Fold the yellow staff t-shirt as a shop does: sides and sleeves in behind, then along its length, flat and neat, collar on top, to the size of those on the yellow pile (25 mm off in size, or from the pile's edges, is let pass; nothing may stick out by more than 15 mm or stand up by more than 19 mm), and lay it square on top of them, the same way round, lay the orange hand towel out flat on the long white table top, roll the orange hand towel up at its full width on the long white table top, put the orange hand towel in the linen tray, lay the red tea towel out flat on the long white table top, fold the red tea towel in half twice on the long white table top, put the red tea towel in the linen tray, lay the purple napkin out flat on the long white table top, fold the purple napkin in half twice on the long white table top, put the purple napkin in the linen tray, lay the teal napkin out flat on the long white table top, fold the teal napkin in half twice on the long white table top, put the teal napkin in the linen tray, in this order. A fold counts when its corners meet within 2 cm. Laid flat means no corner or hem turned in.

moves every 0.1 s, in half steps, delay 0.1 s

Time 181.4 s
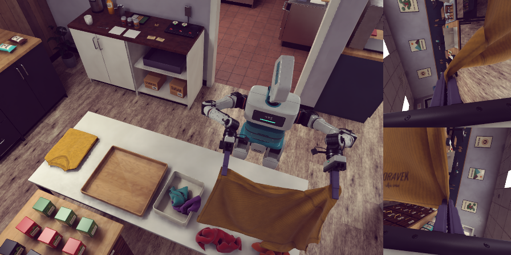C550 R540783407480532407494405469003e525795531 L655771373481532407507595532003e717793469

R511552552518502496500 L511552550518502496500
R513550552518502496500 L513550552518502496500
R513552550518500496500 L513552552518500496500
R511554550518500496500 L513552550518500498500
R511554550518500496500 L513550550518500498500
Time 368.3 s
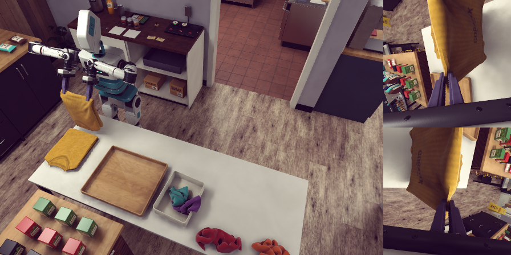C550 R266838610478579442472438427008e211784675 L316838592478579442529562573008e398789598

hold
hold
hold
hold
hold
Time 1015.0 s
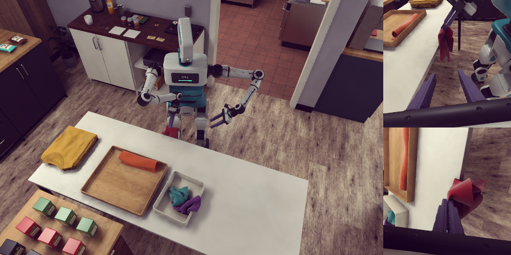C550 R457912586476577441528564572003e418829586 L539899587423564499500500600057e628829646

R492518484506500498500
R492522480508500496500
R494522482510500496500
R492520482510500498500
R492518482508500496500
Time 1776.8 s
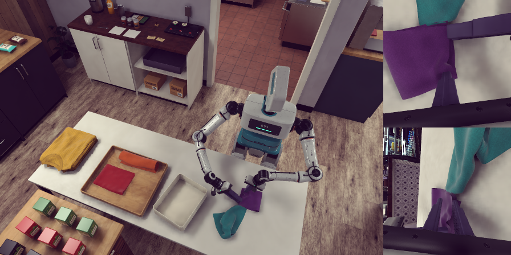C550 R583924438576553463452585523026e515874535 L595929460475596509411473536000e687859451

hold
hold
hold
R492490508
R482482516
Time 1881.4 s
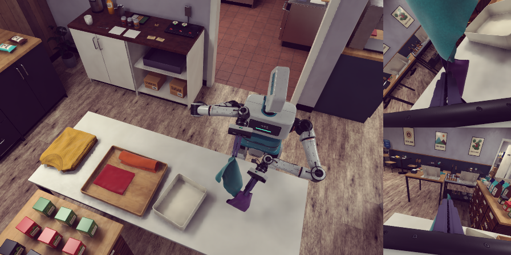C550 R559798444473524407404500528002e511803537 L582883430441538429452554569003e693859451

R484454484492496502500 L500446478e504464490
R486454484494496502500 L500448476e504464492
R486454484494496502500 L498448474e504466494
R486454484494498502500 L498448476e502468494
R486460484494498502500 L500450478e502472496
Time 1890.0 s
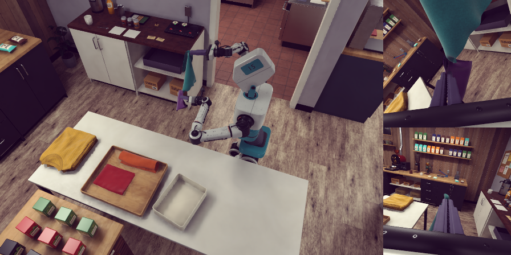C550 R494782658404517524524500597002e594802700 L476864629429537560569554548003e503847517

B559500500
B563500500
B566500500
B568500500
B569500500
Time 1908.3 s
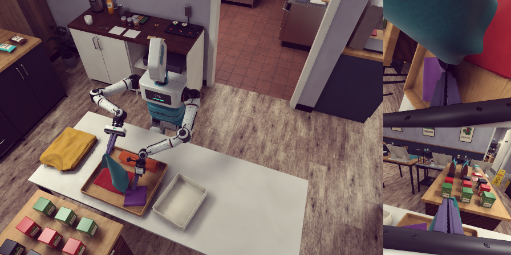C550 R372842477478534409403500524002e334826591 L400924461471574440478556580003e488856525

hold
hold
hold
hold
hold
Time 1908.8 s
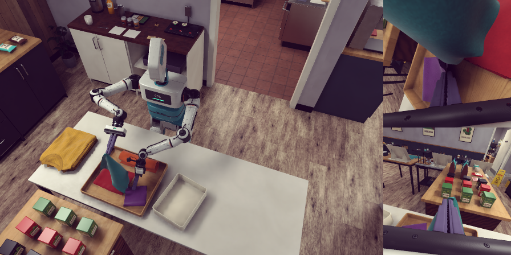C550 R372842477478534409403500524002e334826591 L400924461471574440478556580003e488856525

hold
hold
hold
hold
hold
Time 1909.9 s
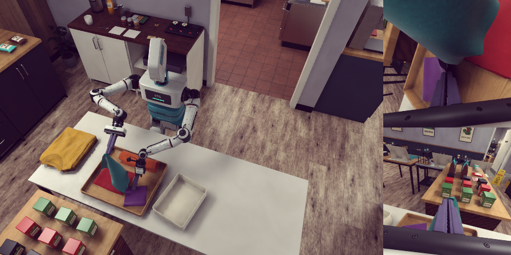C550 R373842477478534409403500524002e334826591 L400924461471574440478556580003e488856525

R500502504e498494504 L500500500502500500512
R500504504 L504492506
R500506504 L506482514500500500506
R500508504 L508478518
R498508504 L508480518500498500504
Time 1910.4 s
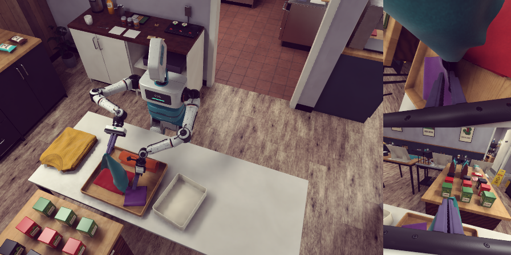C550 R373843478478534409403500524002e333826592 L401922463471575440478555580020e491854524

R498510504 L510478516
R498512504 L512478516500500500503
R500512506 L510480518e518482494
R500512506 L510482520500500498504
R498512506 L510480518
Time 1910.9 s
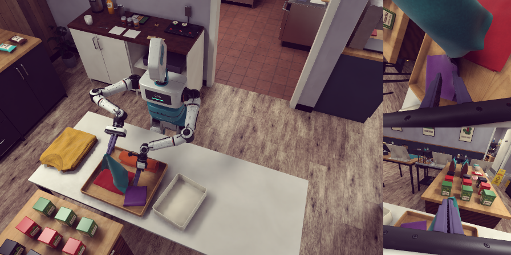C550 R372846480478534409403500524002e332828593 L404916468471574440477556580031e496851522

R498512504 L510482516
R500508502 L508488510
hold
hold
hold
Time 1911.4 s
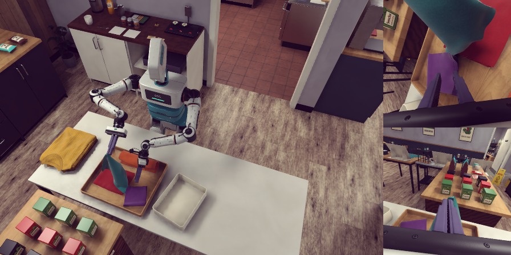C550 R372848480478534409403500524002e332829593 L406913470471575440478556580031e498849522

R500498500
hold
hold
hold
hold
hold
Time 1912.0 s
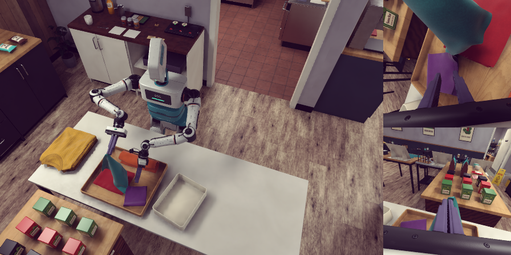C550 R372848480478534409403500524002e332829593 L406913470471575440478556580031e498849522

hold
hold
hold
hold
hold
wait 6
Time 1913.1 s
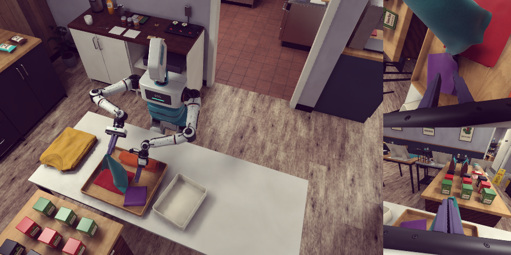C550 R372848480478534409403500524002e332829593 L406913470471575440478556580031e498849522

hold
R502498500 L500500500500500500505
R506490496 L500500502500496500500
R512482490500498500500 L498498504500492500504
R514478486 L498496506500488502500
R514478486500498500500 L498498506500488500503
R514478488 L498498506500490500500
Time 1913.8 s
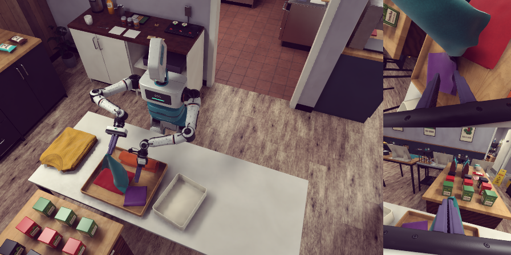C550 R374844478478534409403500523002e334827591 L406912471475575438472556578036e495850522

R514478488500498500500 L498498504500490500504
R516478488498496500500 L500498504500488500500
R514478488e512484492 L498498504500488500500
R516480488500498500500 L498496506500490500500
R514480488 L500496504500490500500
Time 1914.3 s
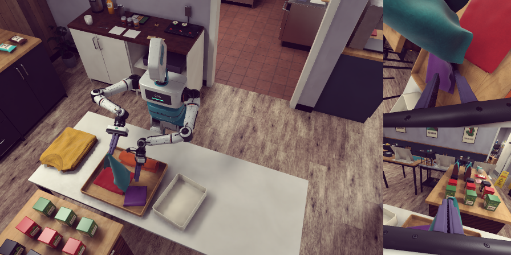C550 R378838475480534408402500521002e337823588 L405912473481575436464556575039e491850523

R508486492500498500500 L500498502
L498500502500498500505
hold
hold
hold
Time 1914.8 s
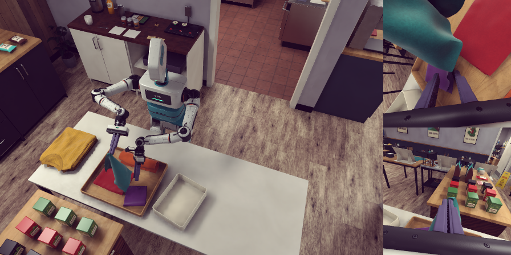C550 R380836473481534408402500520002e338822587 L405911473484575435461556574039e490850523

hold
R500500500 L500500500500500500497
hold
hold
hold
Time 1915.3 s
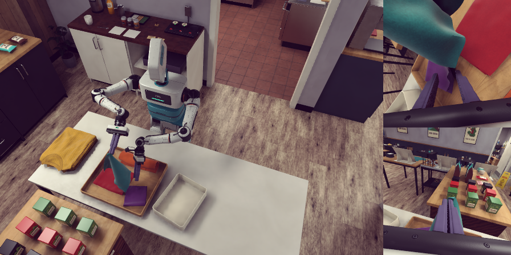C550 R380836473481534408402500520002e338822587 L405911473484575435461555574041e490850523

hold
R502500500
hold
hold
hold
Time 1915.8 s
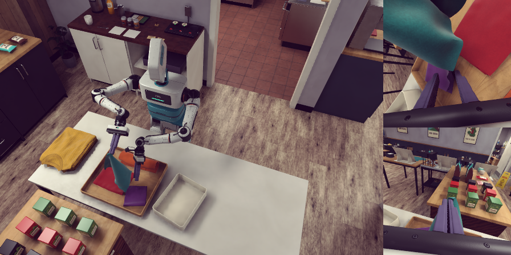C550 R380836473481534408402500520002e338822587 L405911473484575435461555574041e490850523

hold
hold
hold
hold
hold
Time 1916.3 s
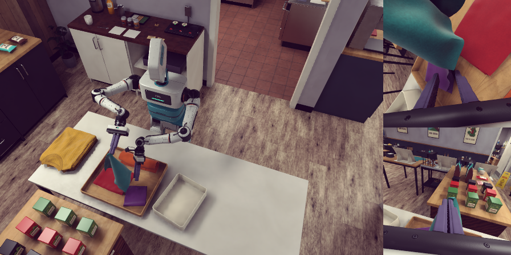C550 R380836473481534408402500520002e338822587 L405911473484575435461555574041e490850523

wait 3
L494506492500500500497
L488512484500500500504
L486514482
L486514484500500500490
L486512484500500500494
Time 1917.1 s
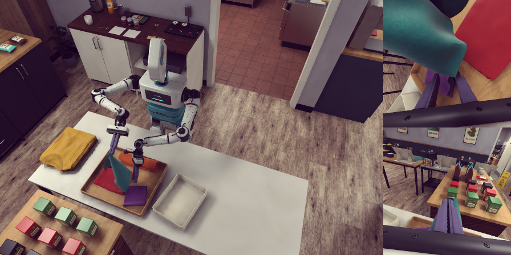C550 R380836473481534408402500520002e338822587 L402914470484575436461555574031e486852524

L486512482
L490512484
L494514486
L496514486500500500497
L498514488500500500496
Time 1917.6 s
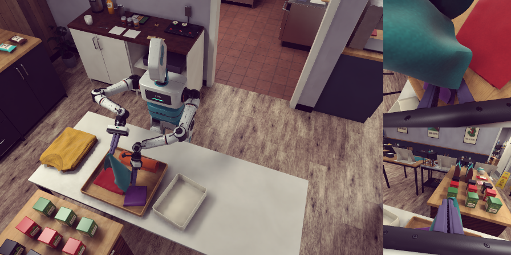C550 R380836473481534408402500520002e338822587 L399918465484575436461555574032e481854526

L496514488
L496514488e488500504
L498512490
L498510490498500500497
L498512492
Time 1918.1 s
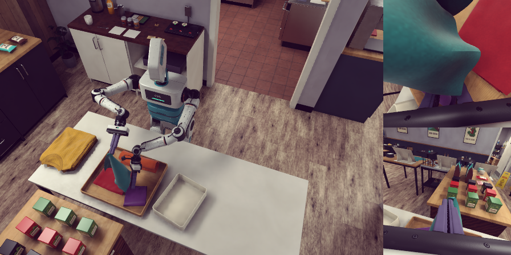C550 R380836473481534408402500520002e338822587 L399921462484575435461556574025e479855527

L498510492
L498510490
L498510492
L500506496
L500502498500500500503
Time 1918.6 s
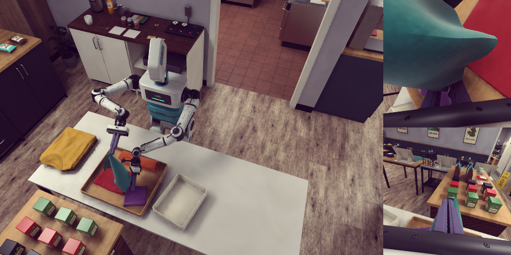C550 R380836473481534408402500520002e338822587 L398924460484575435461556574025e477856528

hold
hold
L500500500500500500496
hold
hold
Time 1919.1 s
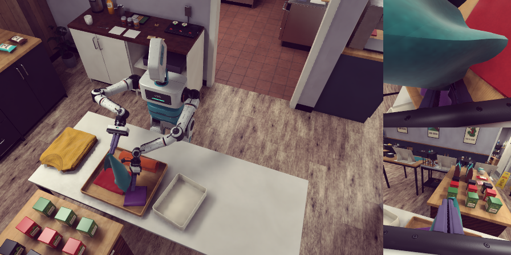C550 R380836473481534408402500520002e338822587 L398924460484575435461556574028e477856528

L500498500500500500506
hold
L500500500
hold
hold
hold
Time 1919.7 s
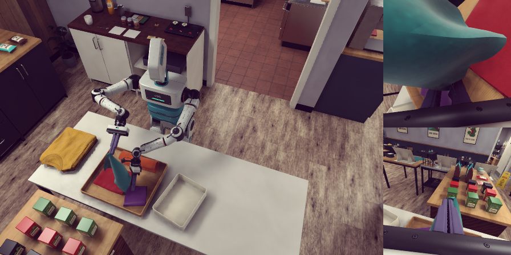C550 R380836473481534408402500520002e338822587 L398924460484575435461556574024e477856528

hold
L500500500500500500495
hold
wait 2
L500500500500500500494
hold
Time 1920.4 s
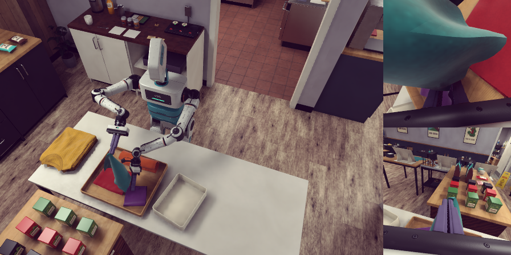C550 R380836473481534408402500520002e338822587 L398924460484575435461556574013e477856528

hold
hold
L500500500500500500496
hold
hold
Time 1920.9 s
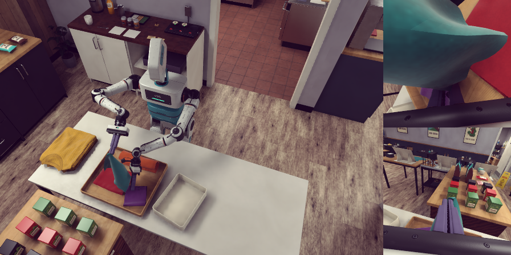C550 R380836473481534408402500520002e338822587 L398924460484575435461556574008e477856528

hold
L500500500500500500497
hold
hold
hold
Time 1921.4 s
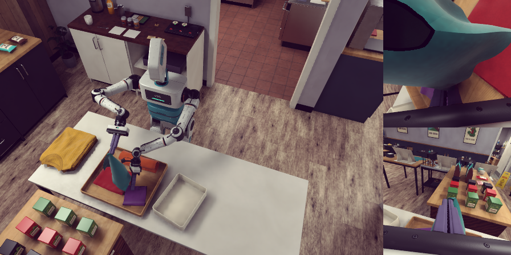C550 R380836473481534408402500520002e338822587 L398924460484575435461556574004e477856528

hold
hold
hold
hold
hold
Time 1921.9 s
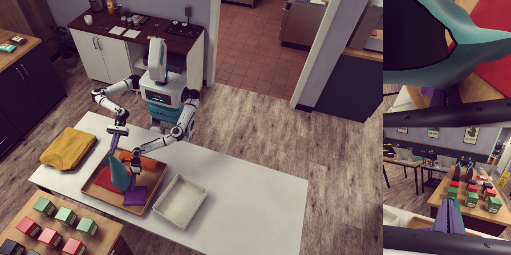C550 R380836473481534408402500520002e338822587 L398924460484575435461556574004e477856528

hold
hold
hold
hold
hold
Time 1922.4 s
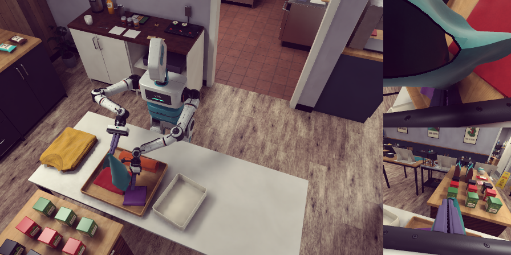C550 R380836473481534408402500520002e338822587 L398924460484575435461556574004e477856528

hold
hold
hold
hold
hold
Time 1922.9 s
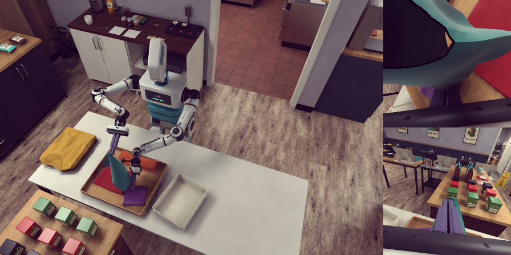C550 R380836473481534408402500520002e338822587 L398924460484575435461556574004e477856528

hold
hold
hold
hold
hold
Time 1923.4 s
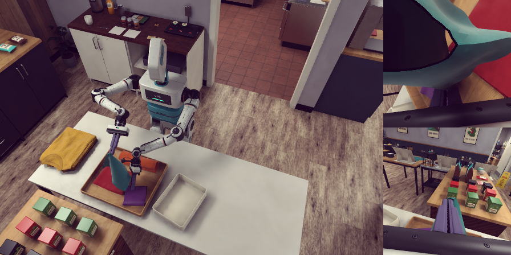C550 R380836473481534408402500520002e338822587 L398924460484575435461556574004e477856528

hold
hold
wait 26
R500498498
R500488496
R502478494498500502500
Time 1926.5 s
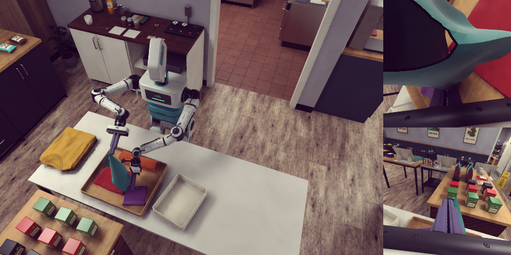C550 R380835473481534408402500520002e339822587 L398924460484575435461556574004e477856528

R504474494496500502500
R504474492496500500500
R502472492496500500500
R502472492496500500500 L500498500
R502468492496500500500 L502490498
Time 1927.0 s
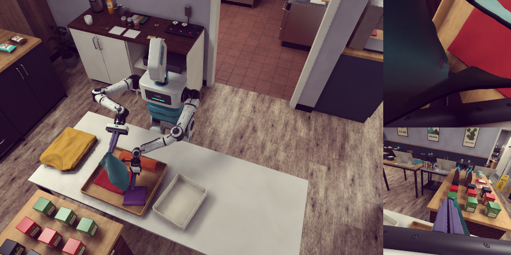C550 R381828471481531407402500520002e341820586 L398924460484574435461556574004e477856528

R504464494494500502500 L504482496
R504462494494500502500e508482498 L506478494
R502462494494500500500e508480498 L506478494
R502464494494500500500 L504480494
R504464492494500502500 L504482494
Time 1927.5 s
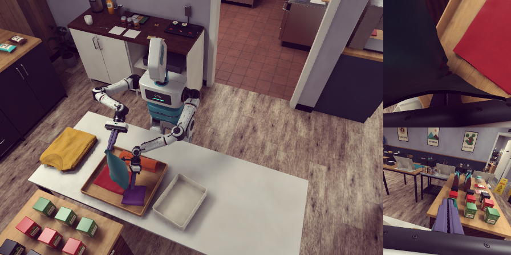C550 R382818469481527406402500520002e343816585 L399917459484574435461556573004e479853527

R502462492494500502500 L504480494
R502460498494500500500 L506478494
R502458510494500500500 L508472492498504504500
R500456520494502502500 L510466488496506508500
R498454524494504502500 L512464488496506510500
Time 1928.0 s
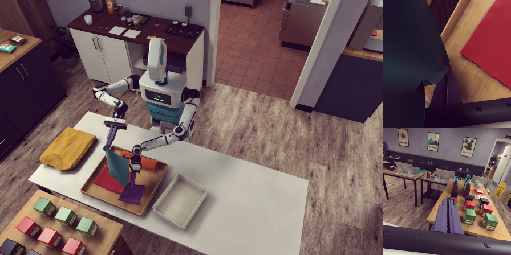C550 R382808470480523405402500521002e344812585 L400909456480573434461556573004e484850524

R496454524494504502500e496476514 L512466488494508510500
R496454526494502502500 L512466488494508508500
R496456526494502500500 L512464488494506508500
R496454526494502500500 L512464488494506510500
R496456528494502502500 L514466492496508510500e540486491
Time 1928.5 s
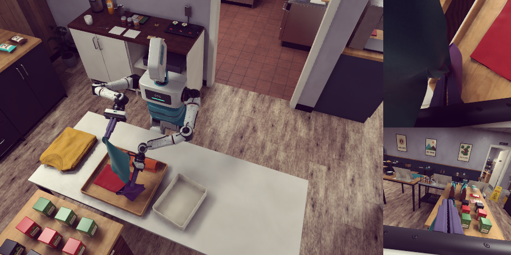C550 R381796477478519404403500523002e343807589 L403898453468566432461556573004e495847522

R497460538496502502500 L512466504496508508500
R495464548 L506464516494506508500
R493466552e484480528 L504462522494506508500
R495470550e485480530 L506462522496506508500
R495470550 L506462520496506510500
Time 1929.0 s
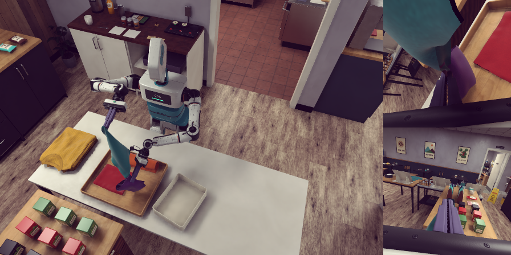C550 R380787489477517404403499523002e339803596 L404886458458559431461556573004e506843520

R493470550 L504460520496506510500
R493470550 L504460522494508508500
R495472544 L504462524494506508500
R498484526 L503468534
R498494508 L501472544
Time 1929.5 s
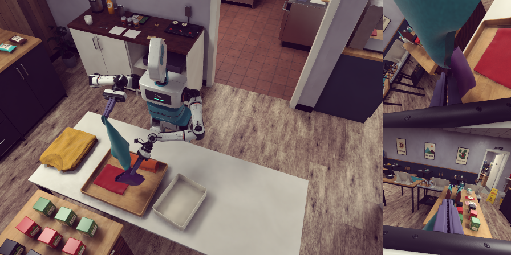C550 R379780501477517404403499523002e336800601 L405875465449552431460557572004e513842521

R498500500 L501472546e508480500
L499470548
L497470550
L497470552
L497468550500502500500
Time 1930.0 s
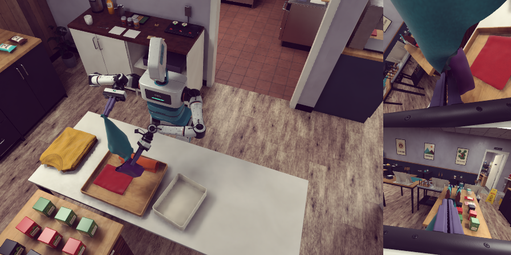C550 R379780501477517404403499524002e336800602 L405867479450552431460557572003e514837521

L497470544
L498482524
hold
hold
L500500500
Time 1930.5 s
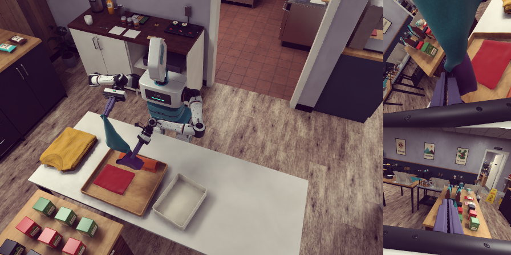C550 R379780501477517404403499524002e336800602 L405863484449552432461557573003e513836520

hold
hold
hold
hold
hold
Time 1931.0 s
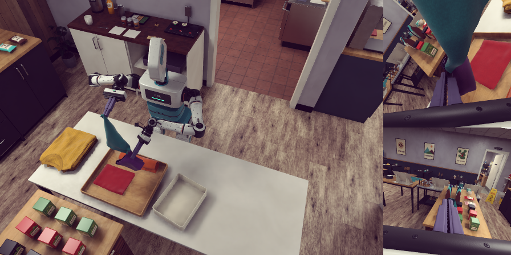C550 R379780501477517404403499524002e336800602 L405863484449552432461557573003e513836520

hold
hold
hold
hold
hold
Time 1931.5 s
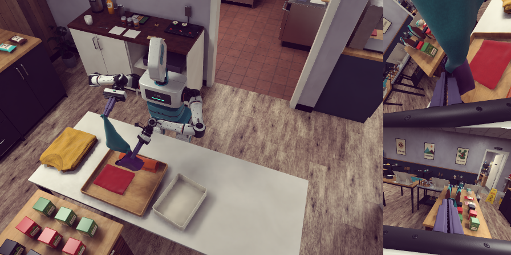C550 R379780501477517404403499524002e336800602 L405863484449552432461557573003e513836520

hold
hold
hold
hold
hold
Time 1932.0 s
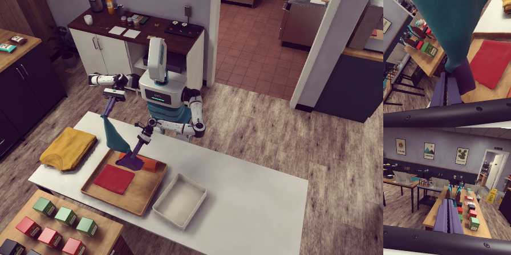C550 R379780501477517404403499524002e336800602 L405863484449552432461557573003e513836520

hold
hold
hold
hold
hold
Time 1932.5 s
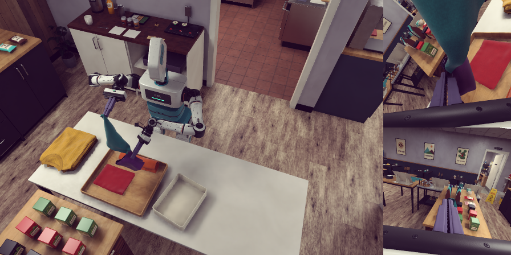C550 R379780501477517404403499524002e336800602 L405863484449552432461557573003e513836520

hold
hold
hold
hold
hold
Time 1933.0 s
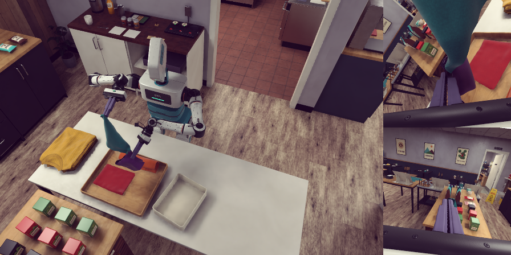C550 R379780501477517404403499524002e336800602 L405863484449552432461557573003e513836520

hold
hold
hold
hold
hold
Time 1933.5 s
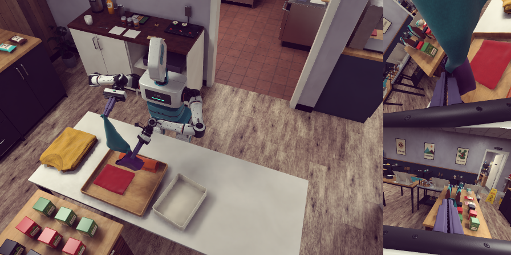C550 R379780501477517404403499524002e336800602 L405863484449552432461557573003e513836520

hold
hold
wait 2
B500500503
B500500508
B499500515
